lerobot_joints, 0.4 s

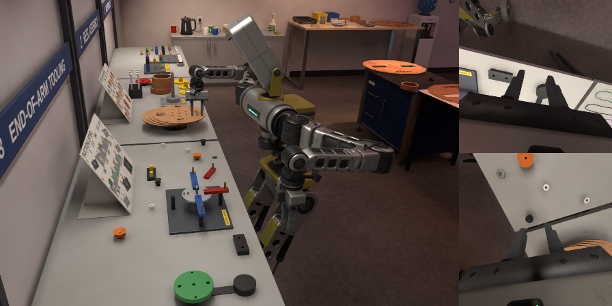R joints 85 122 -76 128 -82 96 -67, 198 -469 186, 0 0 -100, 96 -28 0, 35. L joints 92 120 -83 126 -85 98 -3, 205 479 176, 0 0 -100, 16 99 0, 42. Torso joints 393. Base. Camera 746 1341 877, -34 -84 -43, -93 36 2
{"right_j1.pos": 85.4, "right_j2.pos": 121.5, "right_j3.pos": -76.5, "right_j4.pos": 128.1, "right_j5.pos": -82.2, "right_j6.pos": 96.1, "right_j7.pos": -66.5, "right_grip.pos": 32, "left_j1.pos": 91.7, "left_j2.pos": 119.9, "left_j3.pos": -82.6, "left_j4.pos": 125.8, "left_j5.pos": -85.3, "left_j6.pos": 97.7, "left_j7.pos": -2.9, "left_grip.pos": 38, "t1.pos": 392.6, "forward.pos": 0.0, "left.pos": 0.0, "turn_left.pos": 0.0}

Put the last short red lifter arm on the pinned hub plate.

{"right_j1.pos": 86.5, "right_j2.pos": 121.6, "right_j3.pos": -77.0, "right_j4.pos": 128.1, "right_j5.pos": -82.3, "right_j6.pos": 96.7, "right_j7.pos": -66.7, "right_grip.pos": 32, "left_j1.pos": 91.6, "left_j2.pos": 119.6, "left_j3.pos": -82.5, "left_j4.pos": 125.8, "left_j5.pos": -85.2, "left_j6.pos": 97.8, "left_j7.pos": -2.7, "left_grip.pos": 38, "t1.pos": 392.1, "forward.pos": 4.6, "left.pos": -0.2, "turn_left.pos": -12.1}
